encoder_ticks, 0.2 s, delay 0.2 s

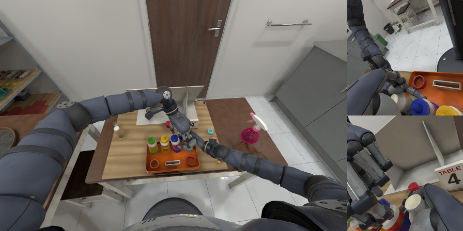R joints 17 48 -61 100 34 5 83, 449 -65 91, 2 94 -35, 100 -2 0, 34, tips 15 16 124, 22 65 126, 4 64 125, -12 59 120, -27 61 109. L joints 75 11 -94 76 -66 71 99, 439 -61 158, 0 0 -100, 74 68 0, 58, tips 15 -10 124, 24 -83 125, 6 -83 125, -10 -41 67, -22 -39 60. Torso joints 745. Base. Camera 126 -8 702, 64 -6 -77, -9 -100 0
2237,2589,1354,3185,2432,2103,2994,34,15,16,124,22,65,126,4,64,125,-12,59,120,-27,61,109,2904,2178,981,2916,1300,2854,3179,58,15,-10,124,24,-83,125,6,-83,125,-10,-41,67,-22,-39,60,745,0,0,2048

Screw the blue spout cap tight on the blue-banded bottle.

2237,2585,1353,3180,2429,2103,2991,18,13,41,118,21,49,120,4,56,121,-12,59,120,-27,61,109,2937,2277,940,3089,1189,2620,3568,58,15,-10,124,24,-83,125,6,-83,125,-10,-41,67,-21,-39,60,745,0,0,2048
